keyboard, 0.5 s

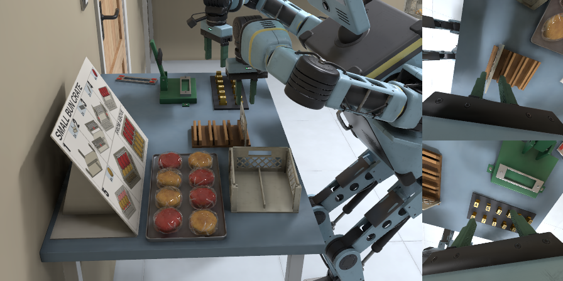R 22 609 1552, 0 100 0, -58 0 82, 75. L 104 631 1299, 0 100 0, -99 0 -15, 28. Base. Camera 756, 1 51 86, 100 -1 0

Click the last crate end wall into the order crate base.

L> f47 w7 e4
